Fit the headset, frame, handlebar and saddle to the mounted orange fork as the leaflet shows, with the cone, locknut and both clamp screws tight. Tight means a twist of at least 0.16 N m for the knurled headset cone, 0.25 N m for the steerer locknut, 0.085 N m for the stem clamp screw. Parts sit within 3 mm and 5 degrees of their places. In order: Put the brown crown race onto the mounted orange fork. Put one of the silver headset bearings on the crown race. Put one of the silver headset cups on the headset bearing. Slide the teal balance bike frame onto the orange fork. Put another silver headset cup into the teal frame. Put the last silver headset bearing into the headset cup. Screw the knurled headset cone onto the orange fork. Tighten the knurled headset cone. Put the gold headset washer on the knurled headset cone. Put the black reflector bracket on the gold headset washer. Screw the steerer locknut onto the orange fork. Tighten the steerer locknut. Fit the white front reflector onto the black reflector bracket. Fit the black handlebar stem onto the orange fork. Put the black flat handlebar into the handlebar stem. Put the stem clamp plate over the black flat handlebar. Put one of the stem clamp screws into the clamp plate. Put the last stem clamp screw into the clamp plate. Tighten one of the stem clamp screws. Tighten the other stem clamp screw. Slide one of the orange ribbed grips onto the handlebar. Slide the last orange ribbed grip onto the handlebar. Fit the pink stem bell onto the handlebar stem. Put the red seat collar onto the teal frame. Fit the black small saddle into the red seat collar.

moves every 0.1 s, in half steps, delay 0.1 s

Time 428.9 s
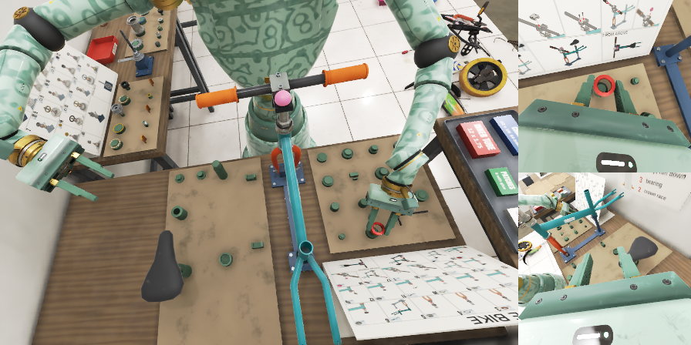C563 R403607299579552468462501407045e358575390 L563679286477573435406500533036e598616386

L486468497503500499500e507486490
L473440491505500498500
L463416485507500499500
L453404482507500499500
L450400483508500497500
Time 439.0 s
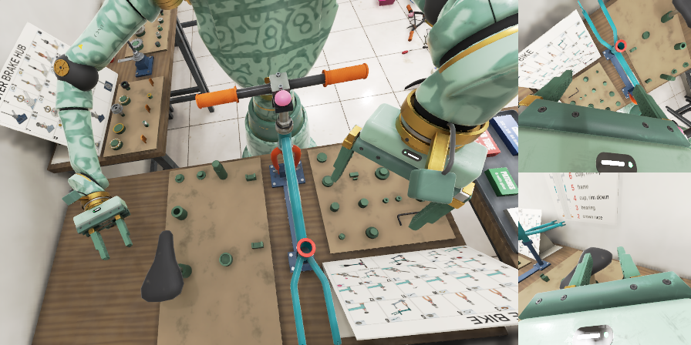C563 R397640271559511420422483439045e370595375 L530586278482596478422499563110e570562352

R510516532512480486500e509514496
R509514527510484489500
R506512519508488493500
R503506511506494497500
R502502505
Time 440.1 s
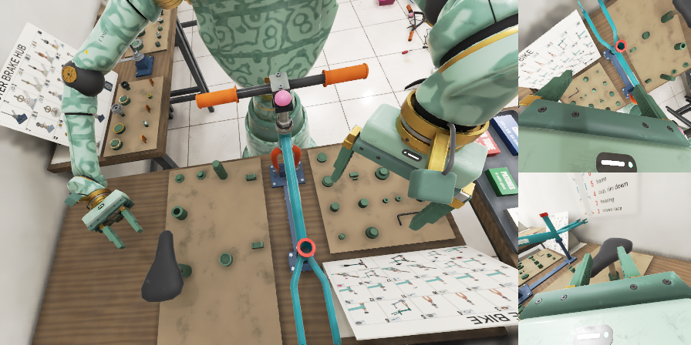C563 R400645278573511433432500426045e372598374 L530587278482596478422499563110e570562352

R500548500e495558506 L501548498e513546489
R500556500500500500500e495560504 L501556498e517556489
R500554500e496556503 L500552500e517552489
R499546502e495550502 L499546502e516546490
R499540502e491546504 L499542502e514542489
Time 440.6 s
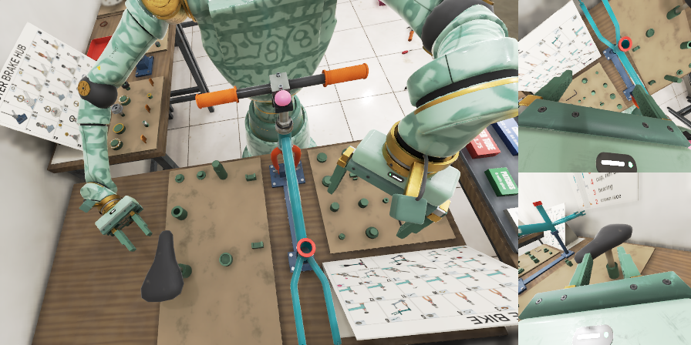C563 R400657278574512433433501426045e372612374 L530599278482596479422499563110e573574349

R499540502e491544504 L502542501e514542489
R500538500e491542504 L502538501e516538490
R502536501e491544504 L501536503e517536489
R501534503e488542505 L500532504e519532490
R499522502e485534508 L500522504e516522490
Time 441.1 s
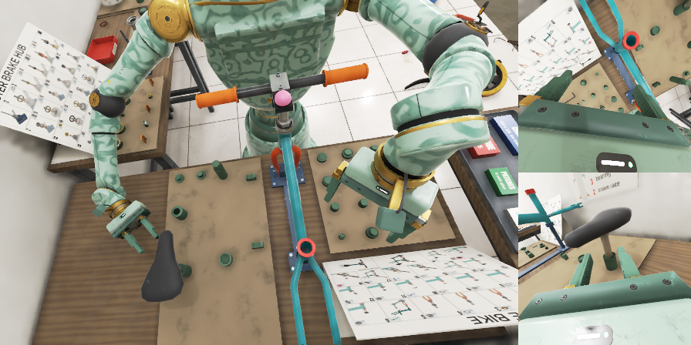C563 R400668278574511433433501426045e369624375 L530610278482596479422499563110e578585347

R499506502498500499500e490520506 L500506504e511506497
Le504496500
L498496504498500499500
L499502502
hold
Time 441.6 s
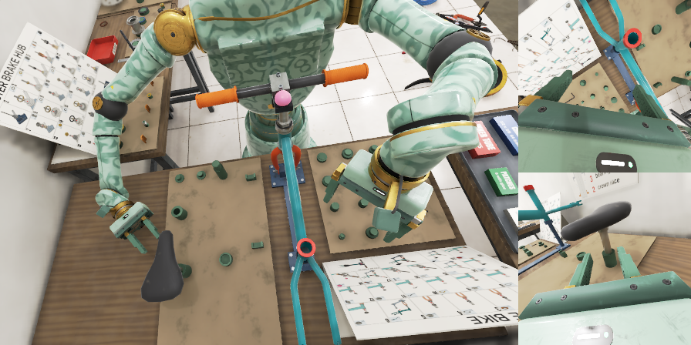C563 R400670279574511433433500426045e367628377 L530612278482596478422499563110e580587346

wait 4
R500498500
hold
hold
hold
R517502484
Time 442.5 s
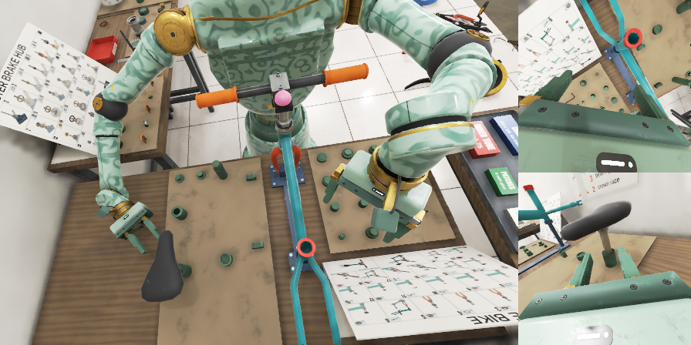C563 R400671278574511433433500426045e367628377 L530613278482596478422500563110e580587346

R537504467
R547506457500502500500
R545506456
R542506459
R539504464
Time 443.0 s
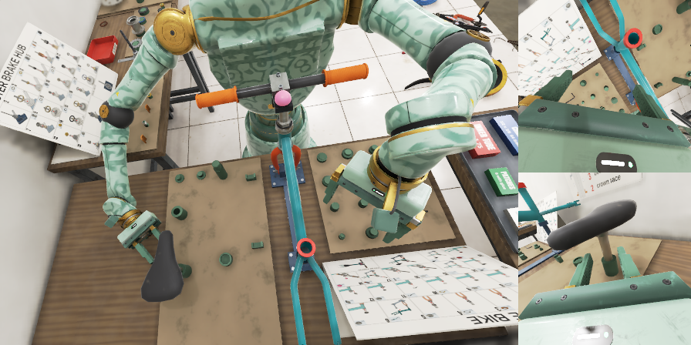C563 R408672270573510433432500426045e373632371 L530613278482596478422500563110e580587346

R535502467
R534504468
R534502470
R530500473
R518500482
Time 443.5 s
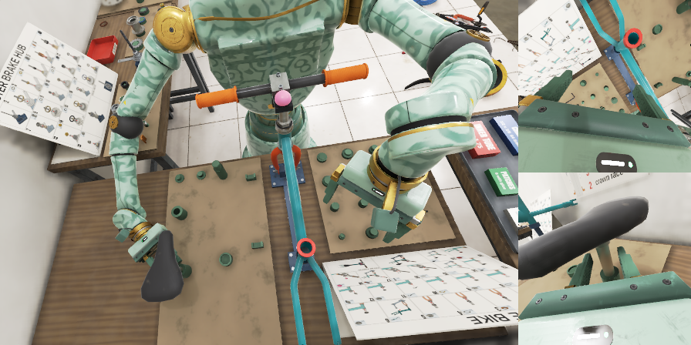C563 R418673261573510433432500426045e380635363 L530613278482596478422500563110e580587346

hold
hold
R499500502500500500460
R501500503500500500460
R501498503500500500469
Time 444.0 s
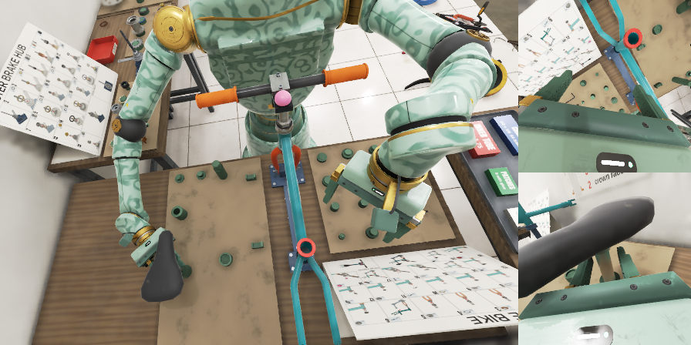C563 R420673259573511433432500426031e383636361 L530613278482596478422500563110e580587346

hold
hold
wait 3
R500482500
R500462500
R499434502500500500500
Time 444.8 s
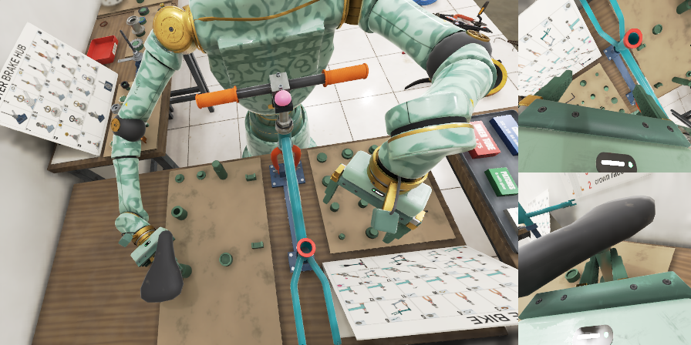C563 R420671259573511433432500427021e382636361 L530613278482596479422499563110e580587346

R498422504
R499442502
hold
hold
hold
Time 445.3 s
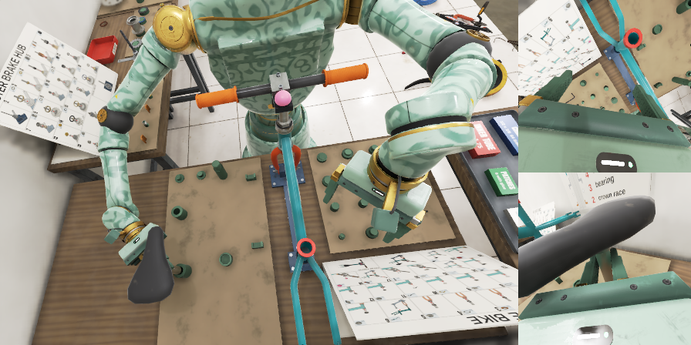C563 R420660259573511433432500426021e375629364 L530613278482596479422500563110e580587346

R512464504
R529432506
R554420508
R576430510
R577440508
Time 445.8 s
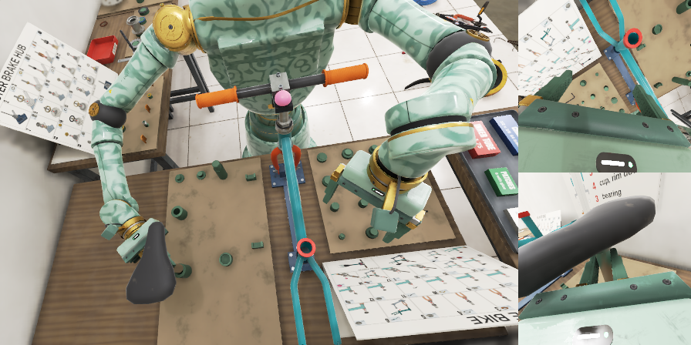C563 R428648260573512432432501427021e372624365 L530613278482596478422500563110e580587346

R568448508
R572444508
R583438509
R592434509
R594434510
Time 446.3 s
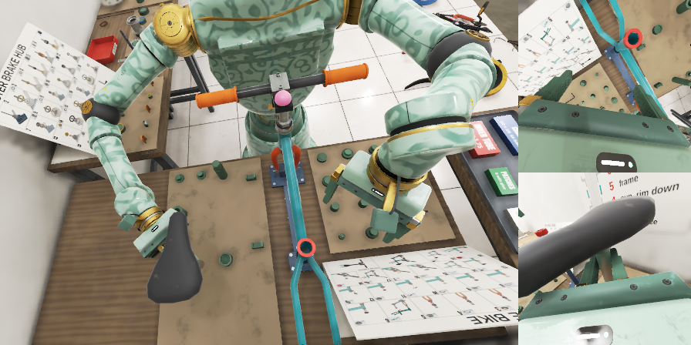C563 R448634261573511432432501427021e372619361 L530613278482596479422500563110e580587346

R592434509
R592434509498498499500
R592434509
R591436511
R593434512
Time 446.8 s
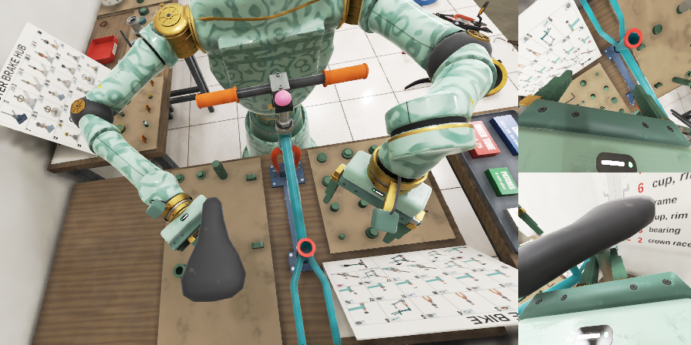C563 R473617263573511433432501426021e378607350 L530613278482596479422500563110e580587346

R595434513
R595436513
R597438512
R597442512
R596450511e572460465
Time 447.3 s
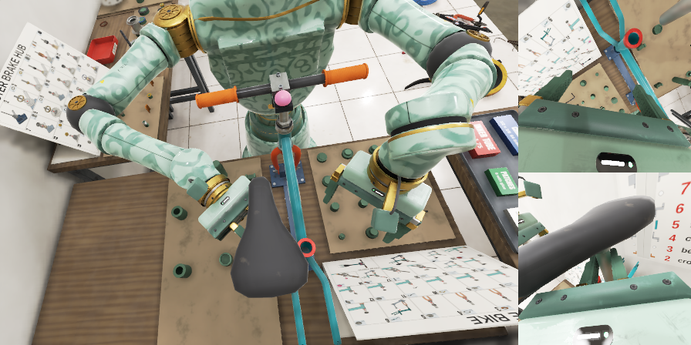C563 R498602265573511433432501426021e392595338 L530613278482596479422500563110e580587346

R574482509
R548510507
R521516504
hold
hold
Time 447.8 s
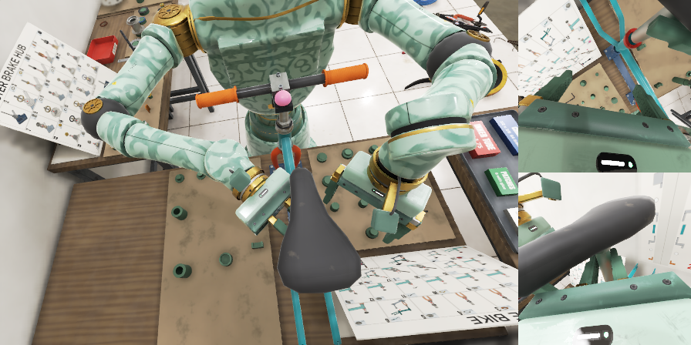C563 R512600267573511433432500426021e405592332 L530613278482596479422499563110e580587346

hold
hold
hold
R499508502
R501520503498498499500
R501524503
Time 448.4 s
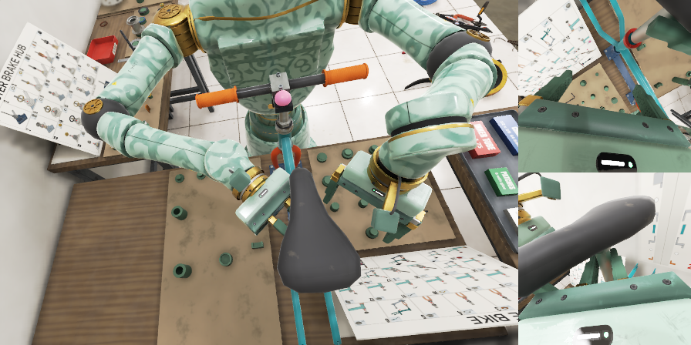C563 R512601267573511433433500426021e405593332 L530613278482596478422500563110e580587346

R500516500
R499508502
hold
hold
hold
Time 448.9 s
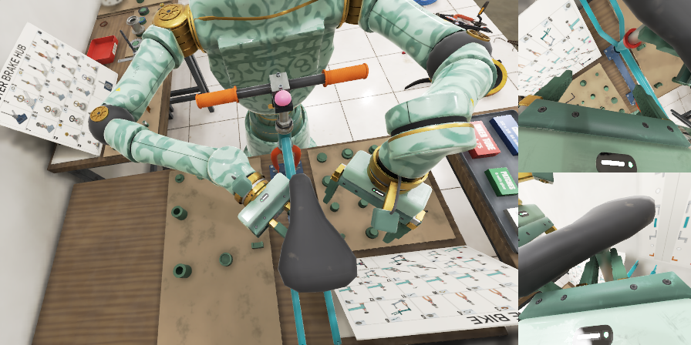C563 R512605267574510434433500426021e405598332 L530613278482596478422499563110e580587346

hold
hold
R501494503
hold
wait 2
R500526504
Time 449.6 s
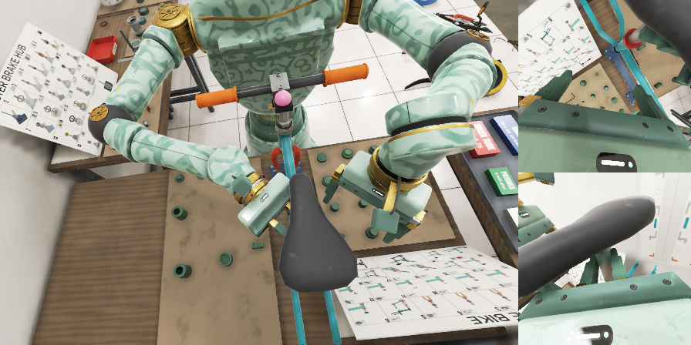C563 R512605267574510434433500426021e405597332 L530613278482596479422499563110e580587346

R501556503
R499570502e505554503
R499562502e504546505
R501546503e504542505
R502532501
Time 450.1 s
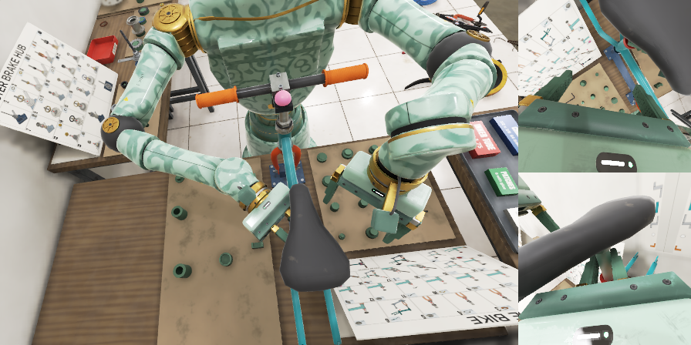C563 R512618267574510434433500426021e406607333 L530613278482596479422499563110e580587346

R499516502
hold
hold
hold
R501500503
R501494503
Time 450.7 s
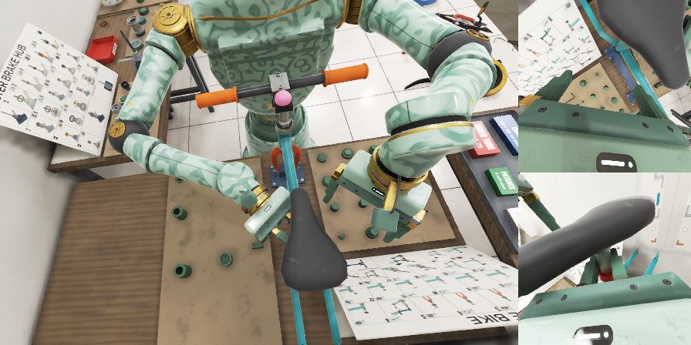C563 R512621267574510434433500425021e406611334 L530613278482596478422500563110e580587346

R501492503
hold
hold
R499492502500500500529
hold
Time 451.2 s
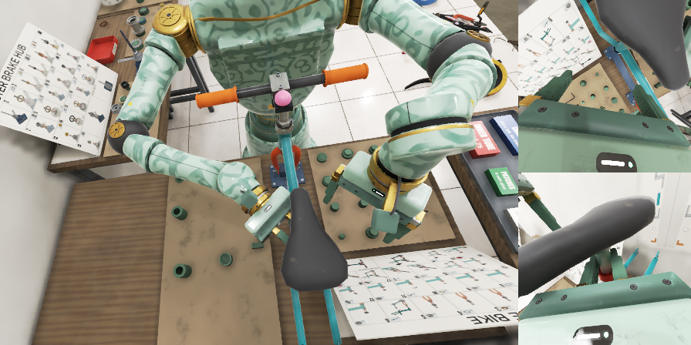C563 R512621267574510434433500425021e406611333 L530613278482596479422499563110e580587346

R499494502
hold
hold
hold
hold
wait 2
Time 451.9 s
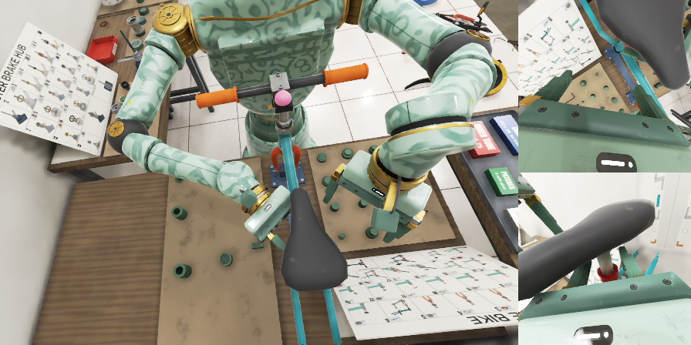C563 R512620267574510434433500425050e406610333 L530613278482596478422500563110e580587346

R500500500
hold
R499500502
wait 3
R481496519
R460494538
R447492549
